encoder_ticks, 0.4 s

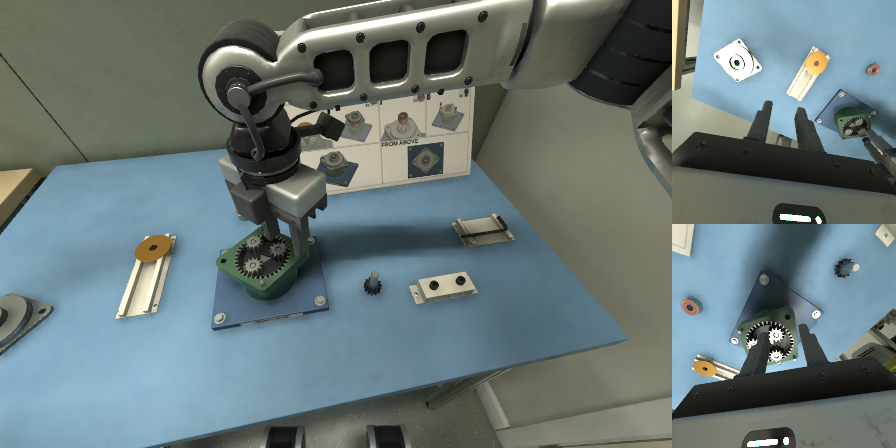R joints 104 3 -97 98 -77 82 -53, 349 66 106, 0 0 -100, -57 -82 0, 41. L joints 113 82 -82 116 108 -115 65, 319 365 226, 0 0 -100, 43 -90 0, 33. Torso joints 386. Base. Camera 118 0 396, 66 -1 -75, -1 -100 0
3231,2087,944,3157,1171,2986,1442,41,3332,2976,1113,3373,3276,738,2782,33,386,0,0,2048

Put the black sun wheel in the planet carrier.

3233,2266,930,3342,1146,2978,1449,41,3332,2976,1113,3373,3276,738,2782,32,386,0,0,2048
